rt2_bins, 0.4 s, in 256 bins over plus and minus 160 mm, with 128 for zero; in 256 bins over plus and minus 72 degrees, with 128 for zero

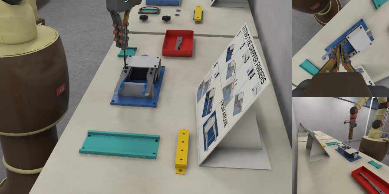R 450 46 179, 1 0 -100, 40 92 0, 4. Base. Camera 984 -1097 691, -32 80 -50, 93 36 -1

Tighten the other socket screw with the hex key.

0 128 125 127 128 128 149 254 128 128 128
